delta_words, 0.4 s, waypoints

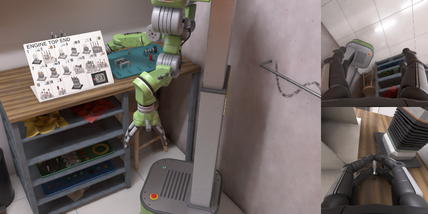R -431 944 1920, -82 49 -29, -44 -23 87, 0, tips 18 -7 146, 18 6 146, -18 10 147, -18 -10 147. L -37 858 1083, 0 100 0, -99 0 -14, 126, tips 18 74 147, 18 -74 147, -18 -74 147, -18 74 147. Base. Camera 1782, 1 54 84, 100 -2 0

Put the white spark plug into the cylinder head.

R right 28 down 1 away 18 tipaway 0 open 1t500503499i500495498m500493498r500508497 L right 0 tipaway 0 B500500500
